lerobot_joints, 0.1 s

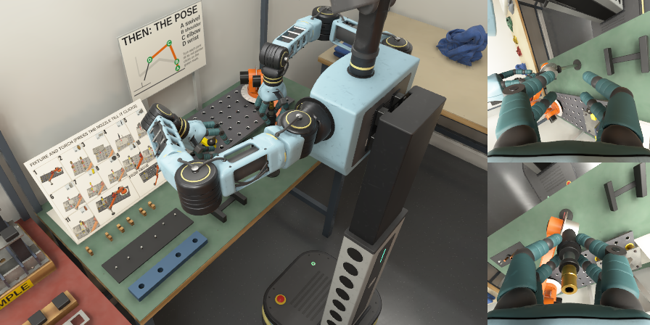R joints 90 14 -85 115 -88 94 -142, 313 30 1120, 0 0 -100, 45 89 0, 18, tips 19 -17 131, 19 18 131, -19 17 131, -19 -17 131. L joints 96 86 -102 113 136 -84 -91, 334 250 1130, -31 -67 -67, 23 63 -74, 38, tips 18 27 131, 19 -27 131, -19 -27 131, -19 27 131. Torso joints 828. Base. Camera -360 886 1987, 48 -52 -70, -74 -68 -1
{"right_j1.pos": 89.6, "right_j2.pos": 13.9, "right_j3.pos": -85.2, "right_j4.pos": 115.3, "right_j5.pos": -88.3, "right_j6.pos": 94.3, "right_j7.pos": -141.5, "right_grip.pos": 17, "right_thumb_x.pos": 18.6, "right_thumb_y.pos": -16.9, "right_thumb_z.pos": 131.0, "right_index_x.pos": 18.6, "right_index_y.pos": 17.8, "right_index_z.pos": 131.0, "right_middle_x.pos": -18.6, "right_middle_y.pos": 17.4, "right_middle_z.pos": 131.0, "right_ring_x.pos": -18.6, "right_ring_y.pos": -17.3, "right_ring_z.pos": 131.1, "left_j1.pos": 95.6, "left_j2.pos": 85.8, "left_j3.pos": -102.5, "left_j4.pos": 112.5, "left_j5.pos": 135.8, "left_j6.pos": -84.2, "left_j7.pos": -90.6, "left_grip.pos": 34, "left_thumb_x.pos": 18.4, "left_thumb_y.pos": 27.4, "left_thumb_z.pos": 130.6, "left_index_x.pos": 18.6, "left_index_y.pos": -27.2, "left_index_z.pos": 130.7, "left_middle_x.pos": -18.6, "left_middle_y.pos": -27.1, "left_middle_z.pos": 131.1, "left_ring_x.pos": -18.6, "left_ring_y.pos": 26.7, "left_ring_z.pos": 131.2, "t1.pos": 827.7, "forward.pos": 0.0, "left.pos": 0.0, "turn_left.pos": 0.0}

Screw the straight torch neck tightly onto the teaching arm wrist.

{"right_j1.pos": 89.6, "right_j2.pos": 13.8, "right_j3.pos": -85.3, "right_j4.pos": 115.0, "right_j5.pos": -88.3, "right_j6.pos": 94.3, "right_j7.pos": -140.9, "right_grip.pos": 12, "right_thumb_x.pos": 18.6, "right_thumb_y.pos": -12.6, "right_thumb_z.pos": 129.5, "right_index_x.pos": 18.6, "right_index_y.pos": 10.8, "right_index_z.pos": 128.5, "right_middle_x.pos": -18.6, "right_middle_y.pos": 10.5, "right_middle_z.pos": 128.5, "right_ring_x.pos": -18.6, "right_ring_y.pos": -9.7, "right_ring_z.pos": 128.6, "left_j1.pos": 95.6, "left_j2.pos": 85.8, "left_j3.pos": -102.5, "left_j4.pos": 112.5, "left_j5.pos": 135.8, "left_j6.pos": -84.2, "left_j7.pos": -90.6, "left_grip.pos": 34, "left_thumb_x.pos": 18.4, "left_thumb_y.pos": 27.3, "left_thumb_z.pos": 130.6, "left_index_x.pos": 18.6, "left_index_y.pos": -27.5, "left_index_z.pos": 130.7, "left_middle_x.pos": -18.6, "left_middle_y.pos": -27.0, "left_middle_z.pos": 131.1, "left_ring_x.pos": -18.6, "left_ring_y.pos": 26.2, "left_ring_z.pos": 131.2, "t1.pos": 827.7, "forward.pos": 0.0, "left.pos": 0.0, "turn_left.pos": 0.0}
